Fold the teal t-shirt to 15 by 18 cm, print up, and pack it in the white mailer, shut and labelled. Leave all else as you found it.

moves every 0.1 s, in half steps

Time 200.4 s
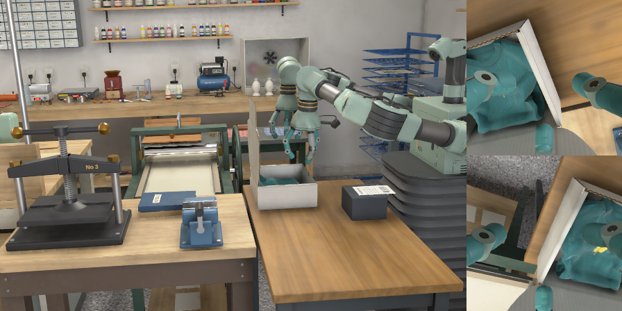C516 R542611710495600494492494401073t500455647i539522647m461522647e591571763 L549611637494600506525507403056t500536647i531482647m469482646e596572581

R483532463505486496500 L485532519494514495500
R483534465505486496500 L485534519494514495500
R483536465506486498500 L484534517494514495500
R484534469506488498500 L486534517495514497500
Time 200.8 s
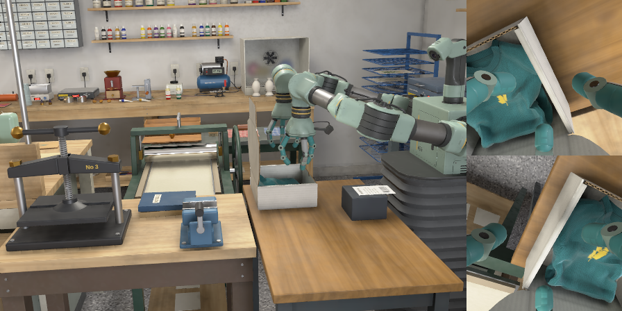C516 R539618704498600497500497400073t500455647i539522647m461522647e587573756 L546618640497600503517503401056t500536647i531482647m469482646e593574587

R484534469504488499500 L488534516497512497500
R488534474503490497500 L491534513497510497500
R491534478503492497500 L493534511498508499500
R493532483502494499500 L494532508498506499500
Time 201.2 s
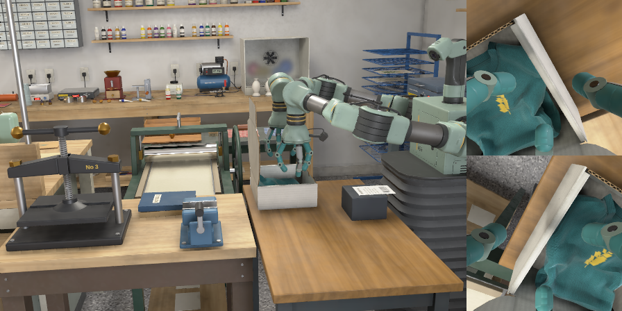C516 R536624699500600499506499400073t500455647i539522647m461522647e584576750 L544624643500600501510501401056t500536647i531482647m469482646e591577591

R497530489502496499500 L497530505500504500500
R500528494 L501528502
R501526498 L502528501500502500500
R502528499 L504528499
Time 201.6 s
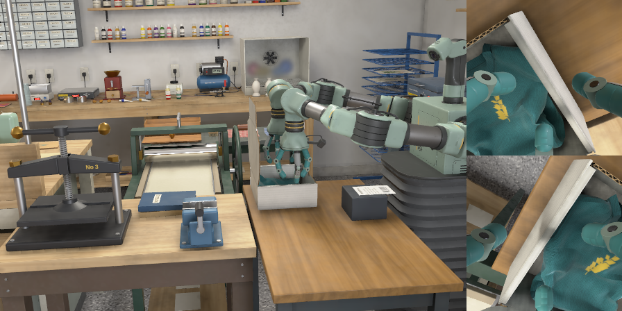C516 R536629698501600500508500400073t500455647i539522647m461522647e583579749 L543629643500600501508501400056t500536647i531482647m469482646e590580591

R502528501 L504530499
R503528503 L503528497
R503526503 L501528498
R503526503 L503524497
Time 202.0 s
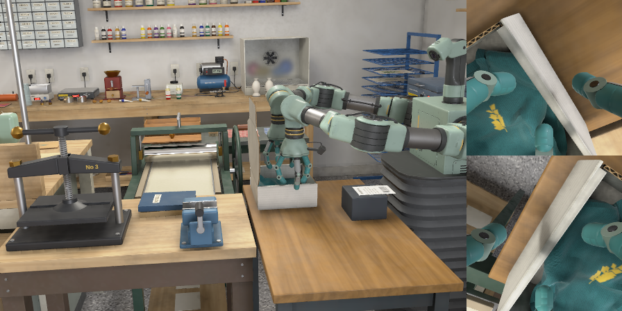C516 R535635698501600500508500400073t500455647i539522647m461522647e583582750 L543635643500600500508500400056t500536647i531482647m469482646e590584591

R502524501 L503522497
R502520501 L503520497
R503520503 L503520495
R501518504 L503520495
